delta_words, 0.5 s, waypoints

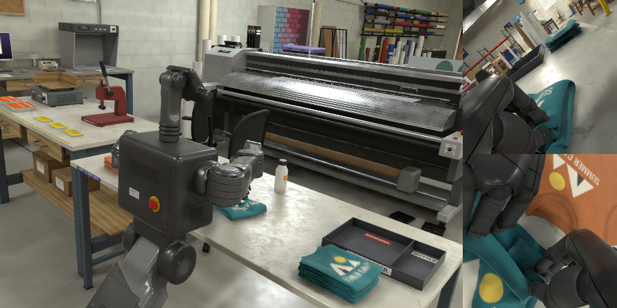R 99 737 1689, 26 94 -23, -58 34 74, 0, tips 15 38 124, 20 54 125, 3 53 126, -12 47 122, -28 49 109. L -7 737 1613, 36 87 -32, -69 48 53, 0, tips 13 -38 124, 21 -50 126, 3 -52 126, -12 -48 122, -28 -49 109. Base. Camera 778, 2 31 95, 100 -6 0

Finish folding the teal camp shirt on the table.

R away 2 tipaway 1 cw 1 tipleft 1 close 1t502501497i501505499m501507498r499515501l498513501 L left 2 away 1 tipaway 1 cw 1 tipleft 1 open 1t503499498i500494500m501492499r499487500l498487501 B500500500
